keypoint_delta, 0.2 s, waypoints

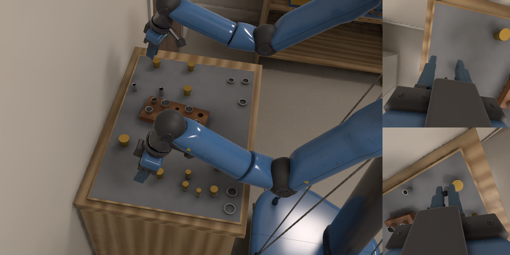R -98 973 1112, -25 96 12, 46 0 89, 13. L -96 958 618, -34 94 5, 16 0 99, 40. Base. Camera 1070, 3 78 63, 100 -4 0

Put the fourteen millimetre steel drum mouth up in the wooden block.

R524500453498499506493499497 B500500500
